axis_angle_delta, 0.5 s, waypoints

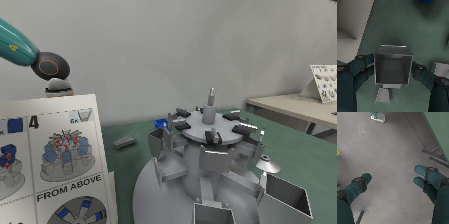R 299 -409 388, -1 0 -100, 97 26 -1, 76, tips 0 -47 145, 12 46 147, -12 46 146. L 324 472 84, 0 1 -100, 18 98 1, 51, tips 0 34 145, 12 -34 147, -12 -34 147. Base. Head 30 21. Camera 189 47 323, 81 47 -36, 50 -87 0

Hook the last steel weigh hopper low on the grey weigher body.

right position: -0.1 0.0 0.0; gripper: 7.6; thumb: 0.0 0.0 0.0; index: 0.0 0.0 0.0; middle: 0.0 0.0 0.0
left position: 4.8 -4.8 8.4; rotation: -0.01 -0.04 -1.00 5.6; gripper: 3.6; thumb: 0.0 -1.8 -0.4; index: 0.0 1.4 -0.2; middle: 0.0 1.5 -0.3
base: 0.0 0.0 0.0
